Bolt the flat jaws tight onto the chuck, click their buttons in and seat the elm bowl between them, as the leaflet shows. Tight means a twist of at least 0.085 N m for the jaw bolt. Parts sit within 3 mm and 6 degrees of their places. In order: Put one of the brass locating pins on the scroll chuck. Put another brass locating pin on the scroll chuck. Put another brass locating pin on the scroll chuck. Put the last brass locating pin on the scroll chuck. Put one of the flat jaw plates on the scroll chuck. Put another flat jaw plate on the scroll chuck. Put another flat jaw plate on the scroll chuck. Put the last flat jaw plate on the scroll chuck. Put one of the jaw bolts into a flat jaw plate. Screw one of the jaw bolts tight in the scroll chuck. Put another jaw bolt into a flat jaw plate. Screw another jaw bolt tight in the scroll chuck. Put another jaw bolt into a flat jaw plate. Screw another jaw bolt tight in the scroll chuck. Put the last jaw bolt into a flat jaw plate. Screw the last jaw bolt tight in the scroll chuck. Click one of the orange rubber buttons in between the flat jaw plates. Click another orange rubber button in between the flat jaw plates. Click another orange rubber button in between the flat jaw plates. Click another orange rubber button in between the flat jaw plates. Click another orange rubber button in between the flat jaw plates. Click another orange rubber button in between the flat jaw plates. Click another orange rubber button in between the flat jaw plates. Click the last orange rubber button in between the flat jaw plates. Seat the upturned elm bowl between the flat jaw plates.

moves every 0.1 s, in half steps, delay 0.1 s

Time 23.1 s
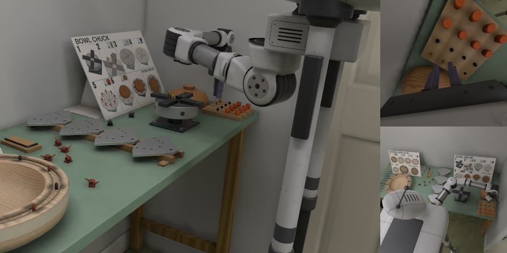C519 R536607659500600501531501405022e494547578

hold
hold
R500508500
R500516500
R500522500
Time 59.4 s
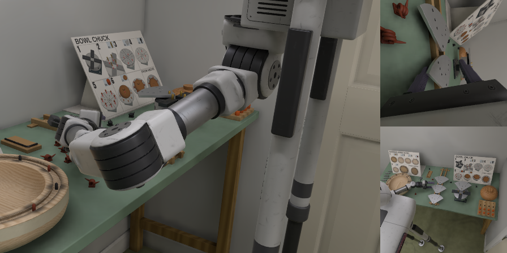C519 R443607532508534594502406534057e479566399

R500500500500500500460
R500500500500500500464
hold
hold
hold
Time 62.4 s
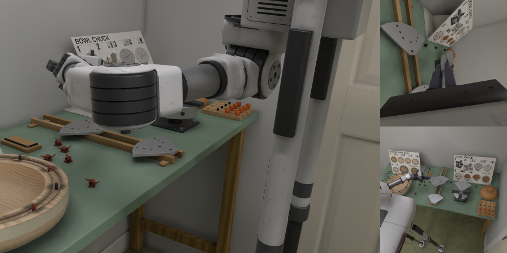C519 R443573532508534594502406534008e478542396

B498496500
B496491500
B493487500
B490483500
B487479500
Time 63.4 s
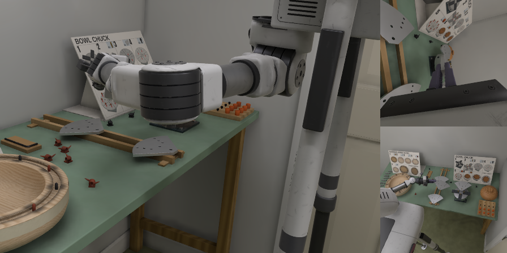C519 R462573544507534594502406534008e498542409

B477459500
B476457501
B475456501
R500500500 B474454501
B473453500
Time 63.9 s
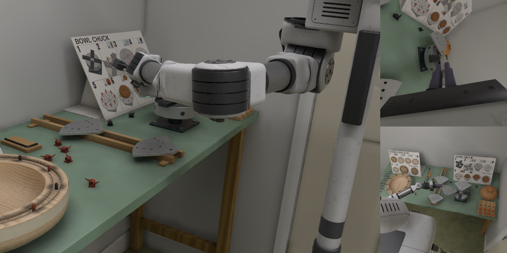C519 R483573558507534594502406534008e519542422

B473453500
B474454500
B474454501
B475455501
B475457501
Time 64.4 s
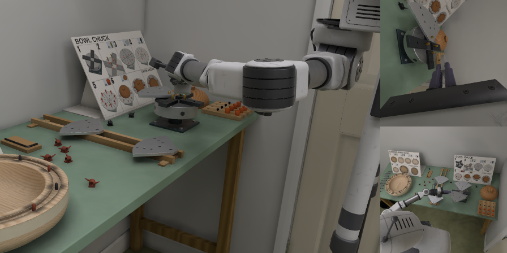C519 R506573573507534594502406534008e542542437

B476459500
B477461500
B479463500
B481466500
B483470500
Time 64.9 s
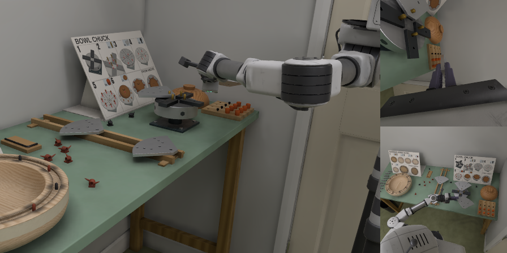C519 R525573585507534594502406534008e561542450

B485473501
B487477501
B490481500
B492486500
B494490500
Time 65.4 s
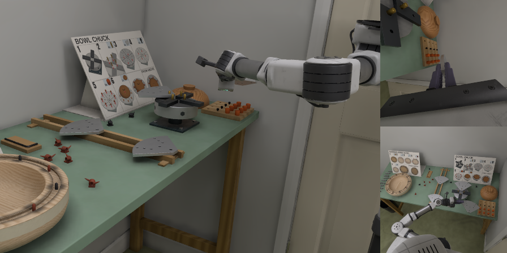C519 R536573592507534594502406534008e571542457

hold
hold
hold
hold
hold
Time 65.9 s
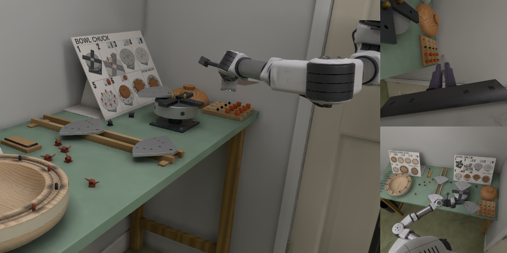C519 R537573593507534594502406534008e572542457

hold
R483500493502494499500
R464500488504486500500
R441498484509472500500
R430494483511460499500
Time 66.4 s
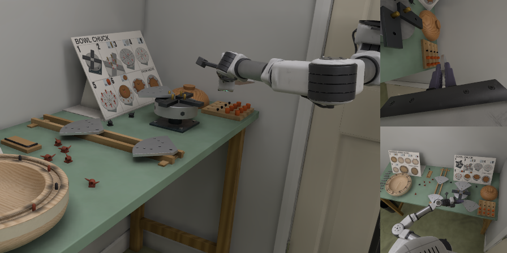C519 R530573591497531595499405531008e574543456

R421494479511452499500
R418492474512448501500
R416496470513448502500
R419498468512448505500
R424504468512448505500
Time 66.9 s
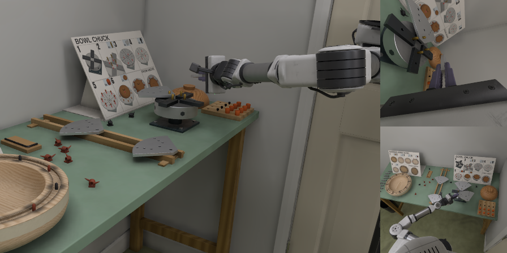C519 R509572584455522586489403519008e575534456

R432510471512448505500
R445514473510448506500
R458514477509448509500
R473508478509448509500
R483502477509448509500
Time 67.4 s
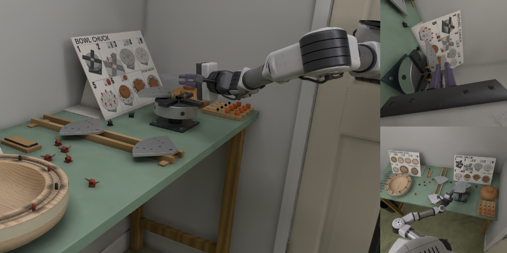C519 R496575576419512558489401506008e567531463

R494496476507448510500e456534540
R499494473506448511500
R507494471504448512500
R513498473503452510500
R519506485502464508500
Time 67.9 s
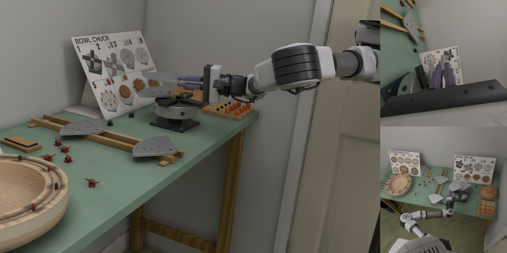C519 R496575568401504516496400500008e556542474

R521514498501480506500
R515512503502492504500
hold
hold
hold
R500498500500500504500
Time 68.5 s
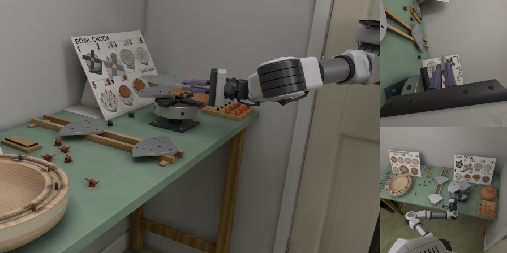C519 R499577568400502507498400499008e553548478

R500502500
R499520498e497506506
R498540496e498518508
R500552496499498503500e496526509
R501552497e497532511
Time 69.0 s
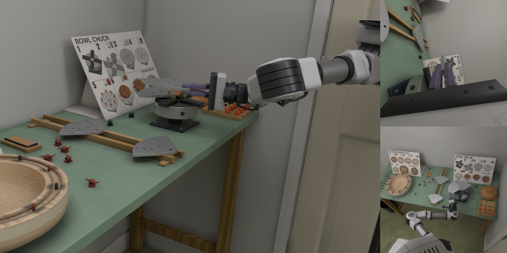C519 R499582567400500506500400499008e552551480

R501536497e498520505
R499520498
R500508500
R500508500
R500506500
